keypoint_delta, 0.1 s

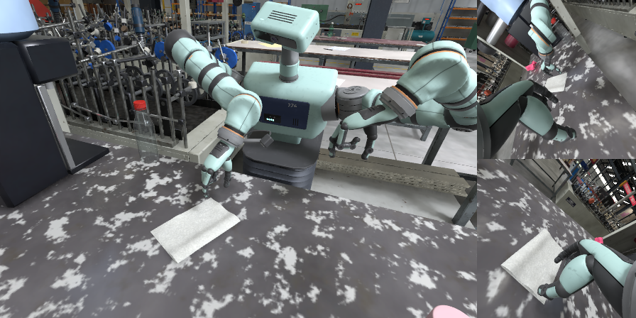R -45 380 479, -1 100 -1, -73 -2 -69, 32, tips 13 9 105, 13 70 105, 5 36 62. L 239 260 453, 0 100 0, 100 0 -5, 36, tips 13 -6 105, 13 -72 105, 5 -37 62. Camera 452, 1 52 85, 100 -2 0

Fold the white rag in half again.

R501510500499500500499500500t500500500i500500500m500500500 L501500500494500501503500500t500500500i500500500m500500500
